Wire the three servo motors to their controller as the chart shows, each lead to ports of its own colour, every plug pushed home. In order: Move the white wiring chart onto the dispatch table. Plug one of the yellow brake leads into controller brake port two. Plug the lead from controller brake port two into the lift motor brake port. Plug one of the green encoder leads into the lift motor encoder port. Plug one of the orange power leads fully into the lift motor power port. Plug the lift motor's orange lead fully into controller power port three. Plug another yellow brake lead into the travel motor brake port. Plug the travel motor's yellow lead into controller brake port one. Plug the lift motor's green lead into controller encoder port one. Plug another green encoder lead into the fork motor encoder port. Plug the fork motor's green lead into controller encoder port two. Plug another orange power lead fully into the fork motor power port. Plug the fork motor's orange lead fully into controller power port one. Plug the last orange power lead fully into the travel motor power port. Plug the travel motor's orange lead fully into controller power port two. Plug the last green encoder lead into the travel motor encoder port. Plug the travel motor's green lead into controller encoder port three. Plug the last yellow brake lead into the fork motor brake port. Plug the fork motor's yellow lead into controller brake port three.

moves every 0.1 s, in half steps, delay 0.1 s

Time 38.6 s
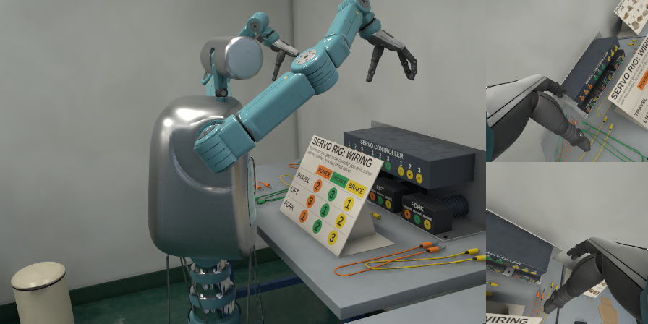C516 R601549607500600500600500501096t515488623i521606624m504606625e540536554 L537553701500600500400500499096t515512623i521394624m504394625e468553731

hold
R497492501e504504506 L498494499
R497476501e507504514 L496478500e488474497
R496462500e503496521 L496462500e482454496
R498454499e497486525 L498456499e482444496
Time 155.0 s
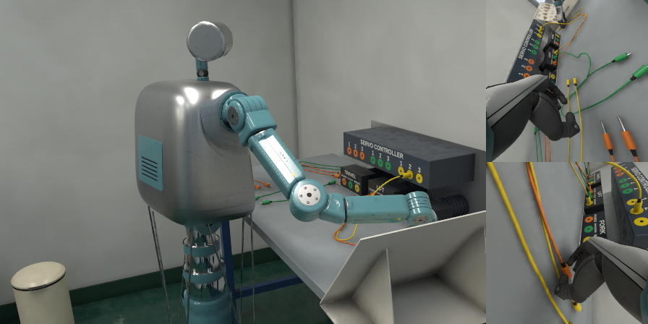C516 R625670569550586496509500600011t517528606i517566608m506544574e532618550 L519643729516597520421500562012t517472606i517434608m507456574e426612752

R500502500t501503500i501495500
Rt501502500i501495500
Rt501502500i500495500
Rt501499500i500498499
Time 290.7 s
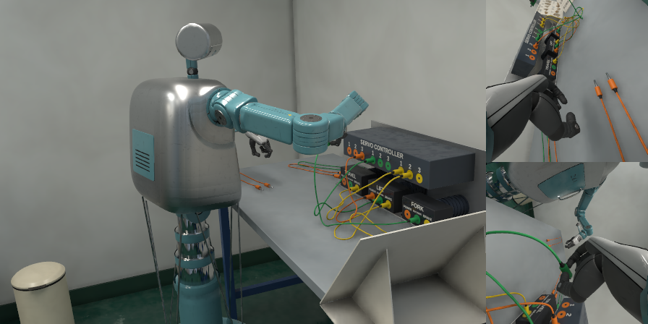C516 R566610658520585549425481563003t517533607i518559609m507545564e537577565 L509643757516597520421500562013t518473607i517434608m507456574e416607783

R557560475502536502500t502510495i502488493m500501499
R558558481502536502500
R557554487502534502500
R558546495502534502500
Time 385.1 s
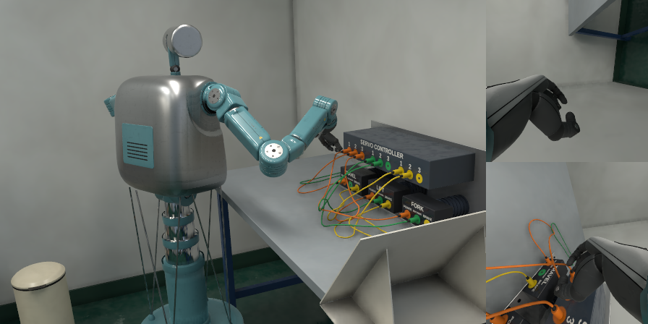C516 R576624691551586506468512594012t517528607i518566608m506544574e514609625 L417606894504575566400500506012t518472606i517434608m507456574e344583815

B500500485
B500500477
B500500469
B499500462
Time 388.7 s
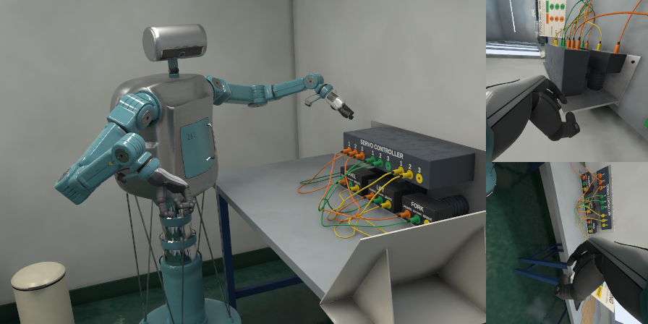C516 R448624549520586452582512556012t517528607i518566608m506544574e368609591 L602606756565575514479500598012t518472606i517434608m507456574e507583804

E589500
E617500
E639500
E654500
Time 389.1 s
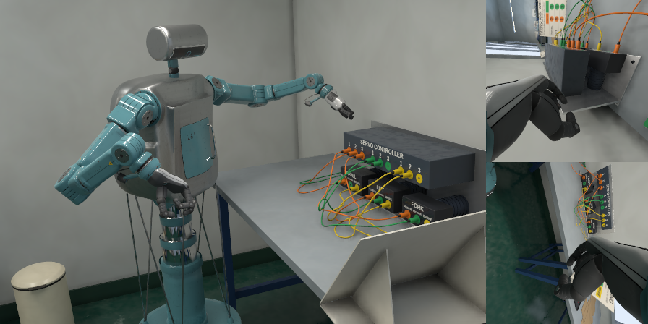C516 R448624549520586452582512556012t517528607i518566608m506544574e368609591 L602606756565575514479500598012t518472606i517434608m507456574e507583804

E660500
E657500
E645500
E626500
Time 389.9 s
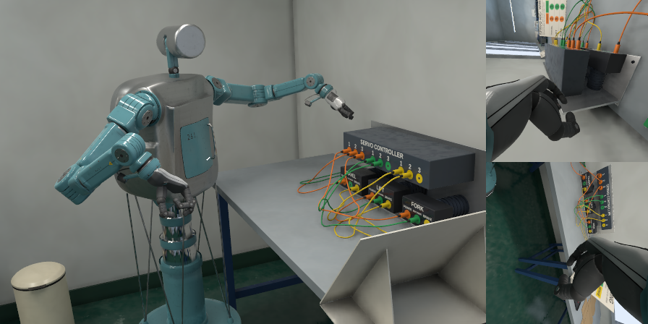C516 R448624549520586452582512556012t517528607i518566608m506544574e368609591 L602606756565575514479500598012t518472606i517434608m507456574e507583804

hold
hold
hold
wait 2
L509518520500496500500
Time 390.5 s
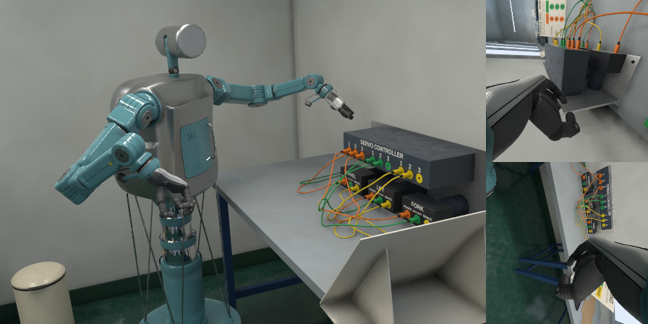C516 R448624549520586452582512556012t517528607i518566608m506544574e368609591 L602606756565575514479500598012t518472606i517434608m507456574e507583804

L519536542501494498500
L525554558502492497500
L528564565500490496500
L530572566500488496500
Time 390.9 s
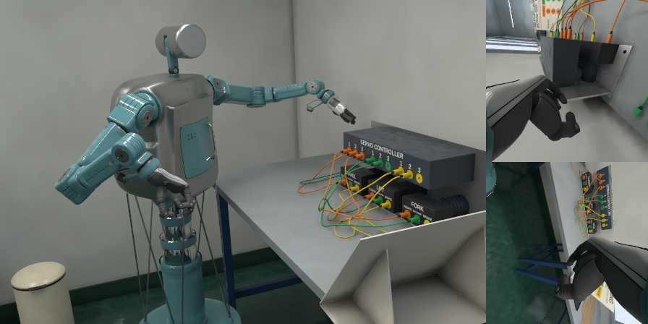C516 R448624549520586452582512556012t517528607i518566608m506544574e368609591 L606615765565574518475499597012t518472606i517434608m507456574e506584805

L527578562500488496500
L523586554501488498500
L519590545502488497500
L515596533502488497500
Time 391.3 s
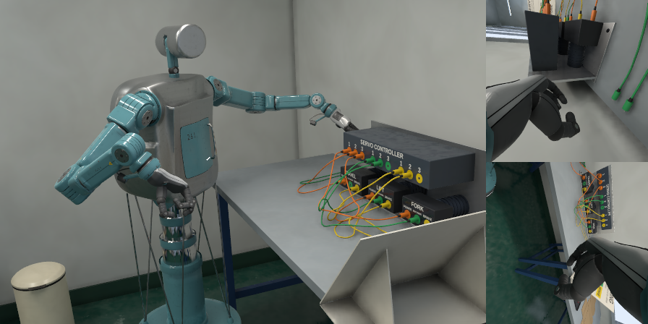C516 R448624549520586452582512556012t517528607i518566608m506544574e368609591 L612632777565573523467500594012t518472606i517434608m507456574e505590803

L511598521502490497500
L507594511501492498500
L504584505501494498500
L502568501501496498500
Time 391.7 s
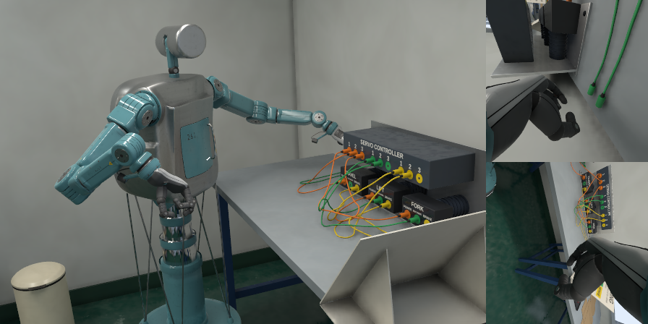C516 R448624549520586452582512556012t517528607i518566608m506544574e368609591 L614652782564571528460500592012t518472606i517434608m507456574e506600797

L500552500
L498528499
hold
hold
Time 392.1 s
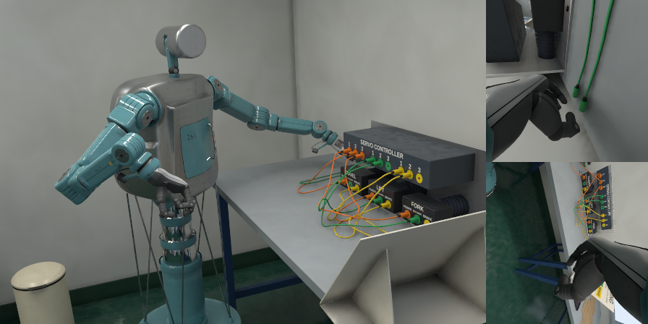C516 R448624549520586452582512556012t517528607i518566608m506544574e368609591 L614661782565571529459500591012t518472606i517434608m507456574e507606791

hold
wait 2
L502500501
L502498501
hold
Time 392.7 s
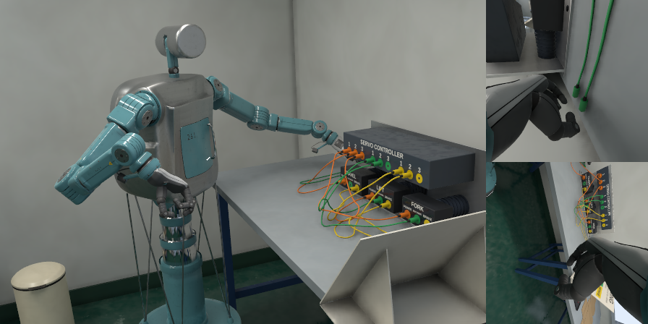C516 R448624549520586452582512556012t517528607i518566608m506544574e368609591 L614661782565571529459500591012t518472606i517434608m507456574e507606791

hold
hold
L500518500
L499536502
L499536506
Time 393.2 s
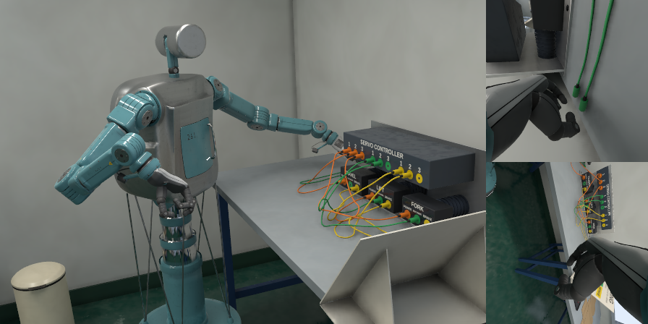C516 R448624549520586452582512556012t517528607i518566608m506544574e368609591 L614662782565571529459500591012t518472606i517434608m507456574e507607790

L495526511500498500500
L492520514500490500500
L492520514500484500500
L494514510500484500500
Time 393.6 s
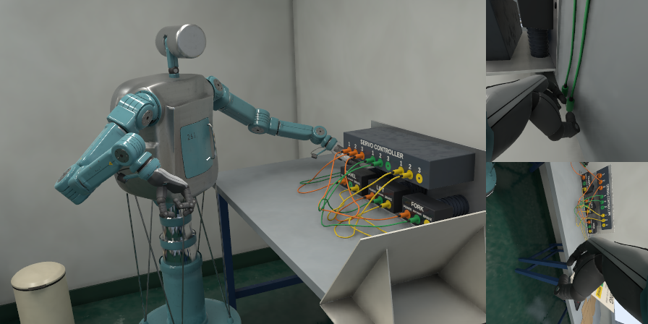C516 R448624549520586452582512556012t517528607i518566608m506544574e368609591 L613668784564571530457500590012t518472606i517434608m507456574e507609788

L496508507500488500500
hold
L499500502
hold
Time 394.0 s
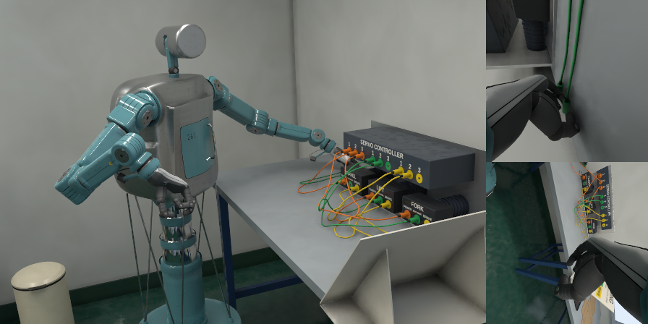C516 R448624549520586452582512556012t517528607i518566608m506544574e368609591 L612670786561571536449500586012t517472606i517434608m507456574e506610789

Lt500496500i500505500
hold
Lt500496500i500505500
Li501505500
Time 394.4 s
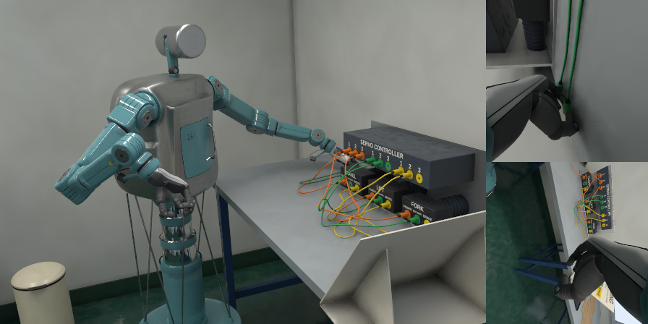C516 R448624549520586452582512556012t517528607i518566608m506544574e368609591 L612670786561571536449500586008t518469606i518437608m507456574e505610789

Lt500498500i501505500
Lt500501500i500501500
Lt500500499i500501499m500500499
Lt500498498i500502498m500500497
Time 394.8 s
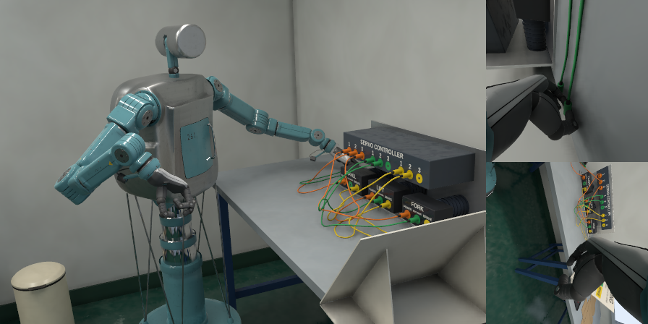C516 R448624549520586452582512556012t517528607i518566608m506544574e368609591 L612670786561571536449500586005t517468606i518440608m507456574e505610789

hold
Li501503499m500500497
L500498500t500499500m500500497
L500492500m500500497
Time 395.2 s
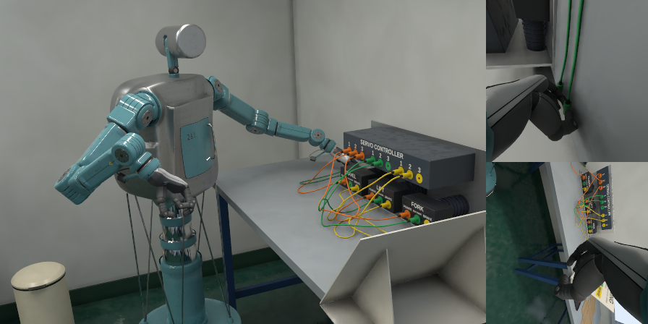C516 R448624549520586452582512556012t517528607i518566608m506544574e368609591 L612670786561571536449500586004t517467605i518440607m507456571e505610789

L500482500i500502499e498484518
L500474500
L500474500
hold
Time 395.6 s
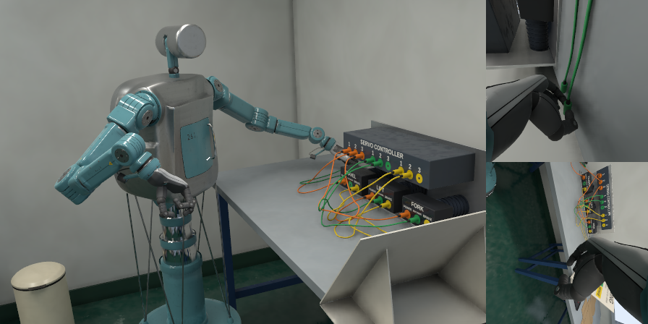C516 R448624549520586452582512556012t517528607i518566608m506544574e368609591 L612667786561571536449500586004t518467606i518440608m507456568e505607792

hold
hold
hold
L500474500t501498499i501504499
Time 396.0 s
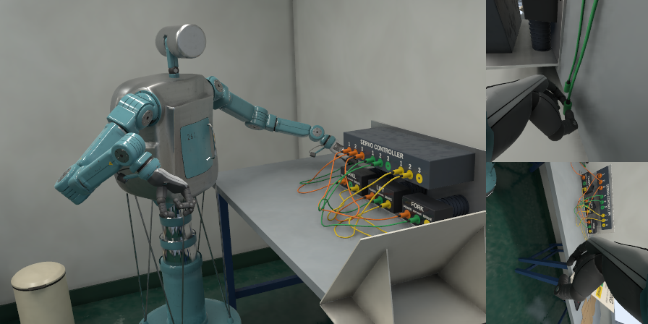C516 R448624549520586452582512556012t517528607i518566608m506544574e368609591 L612665786561571536449500586004t518467606i518440608m507456568e505606793

L498446499i501505498m500500498
L489422498502498501500t501496499m500500497
L478410493t500496498i500505498
L464406489t500495498i501506498m500499498
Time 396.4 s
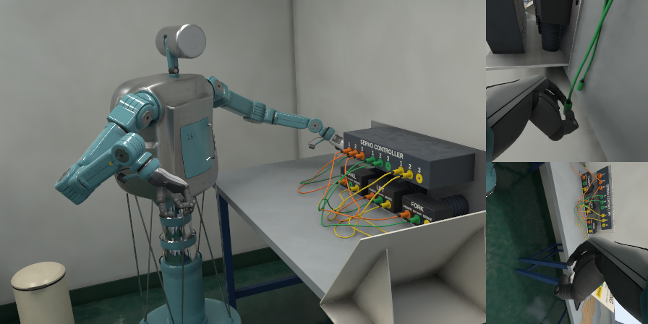C516 R448624549520586452582512556012t517528607i518566608m506544574e368609591 L611653785561571537449499586004t518467606i519441608m507456565e503600799

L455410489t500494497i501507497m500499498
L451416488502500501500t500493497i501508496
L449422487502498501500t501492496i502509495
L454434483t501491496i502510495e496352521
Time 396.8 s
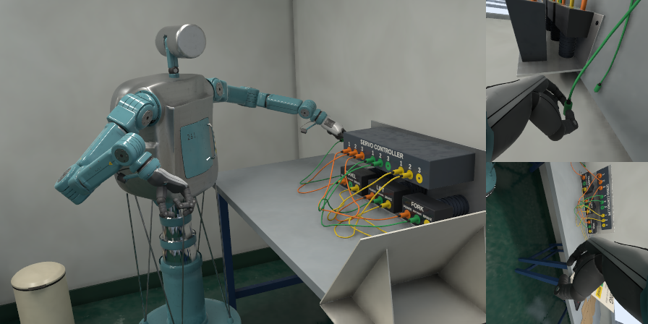C516 R448624549520586452582512556012t517528607i518566608m506544574e368609591 L601634783560570538448498585004t518467606i518441608m507455563e497584811

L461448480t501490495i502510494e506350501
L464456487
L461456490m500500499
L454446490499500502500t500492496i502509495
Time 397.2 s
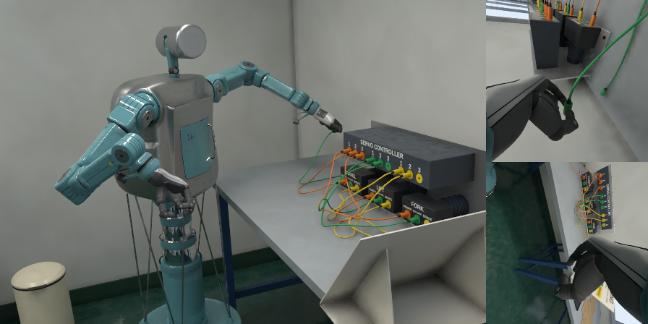C516 R448624549520586452582512556012t517528607i518566608m506544574e368609591 L593623780560570538448498585004t518467607i518441608m507455563e497558814

L446438488t500491495i502510495
L451444488t500492496i502509495
L463460491t500491495
L482480496t501490495i502510494
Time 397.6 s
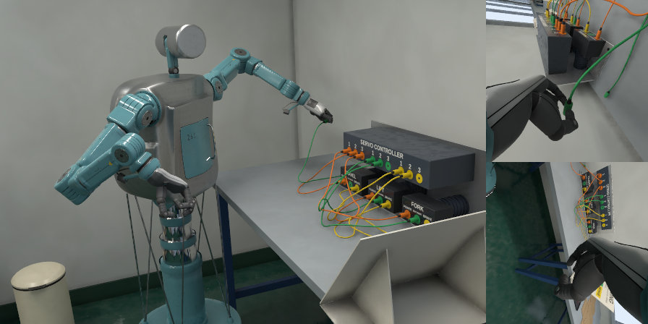C516 R448624549520586452582512556012t517528607i518566608m506544574e368609591 L583612777560570538448498585004t518467606i519441608m507455562e489543814

Lt500492496i501509495
Lt500495498i500506497
Lt500496498i500505497
hold
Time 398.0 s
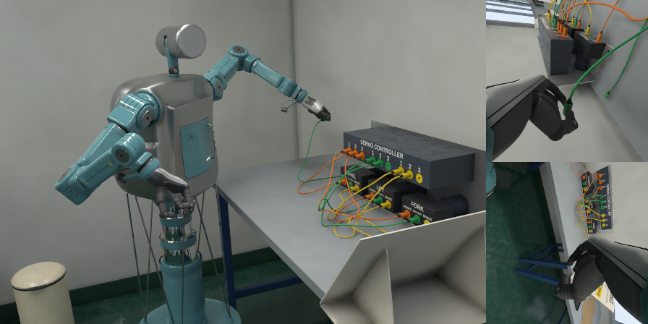C516 R448624549520586452582512556012t517528607i518566608m506544574e368609591 L581610777560571538448498585004t518467607i518441608m507455562e487540813

hold
B499500498
B492496490
L498500499 B479490475
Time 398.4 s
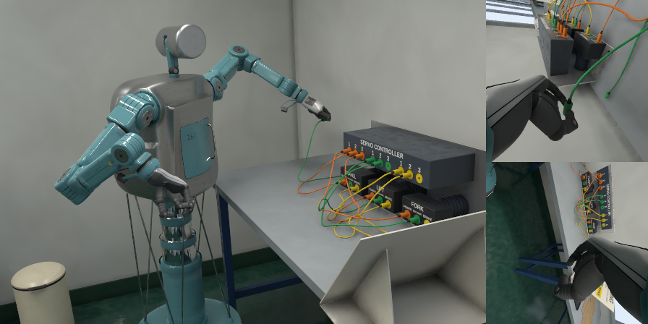C516 R447624549519586452582512555012t517528607i518566608m506544574e368609591 L581610776560571538448498586004t518467606i518441608m507455562e488540813

B465484458
B455480446
B451478441
B453479444
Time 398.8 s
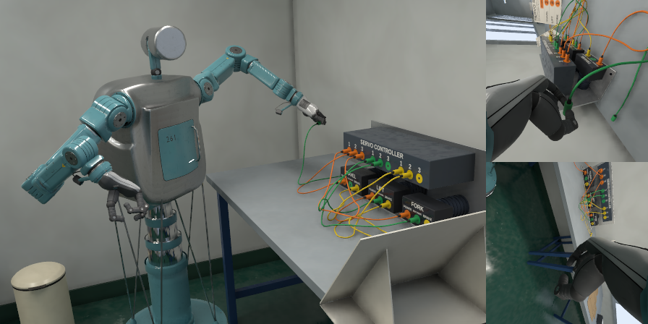C516 R409624547513586450589512544012t517528607i518566608m506544574e341609598 L572610755564571530460498592004t518467606i518441608m507455562e485540805

B460482453
B472487467
B487494484
hold
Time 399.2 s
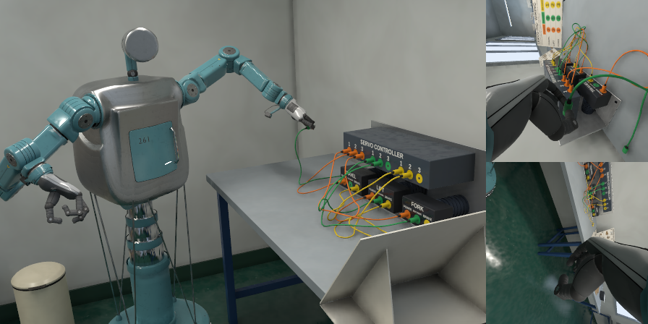C516 R372624550507586449594512532012t517528607i518566608m506544574e308609611 L560610736568570521472498596004t518467606i518441608m507455562e480540796

hold
hold
hold
hold
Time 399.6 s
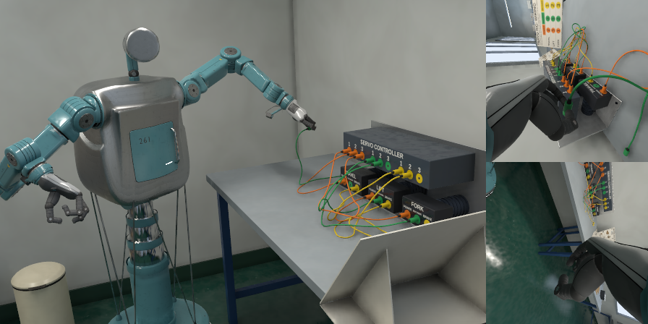C516 R373624550507586449594512532012t517528607i518566608m506544574e307609611 L561610736568571521472498596004t518467606i518441608m507455562e480540795

hold
L488528492502500501500
L473556486504498501500
L460580482504496501500
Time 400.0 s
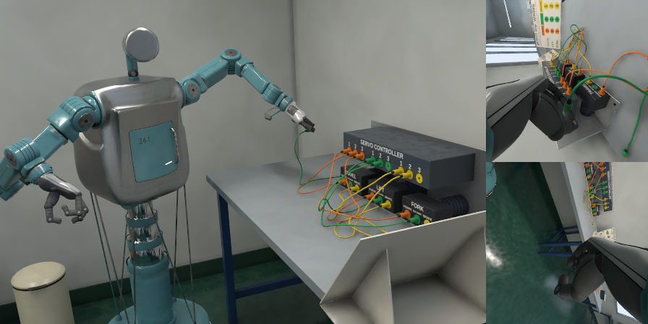C516 R373624550507586449594512532012t517528607i518566608m506544574e307609611 L559614734567571522472497596004t518467606i518441608m507455562e481542796

L449590483504498501500
L440592484506498502500
L436590489508496502500i501506497
L440588490510496503500
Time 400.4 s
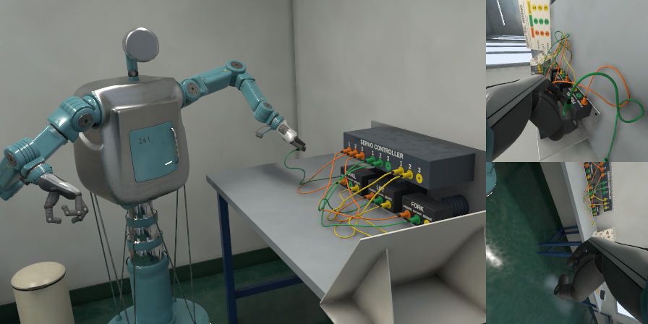C516 R373624550506586449594512532012t517528607i518566608m506544574e307609611 L548632731566570526470493595004t518467606i518441608m507455562e484555797

L448582486509494505500
L480560469i501505497
L511538451
L530526440502500501500
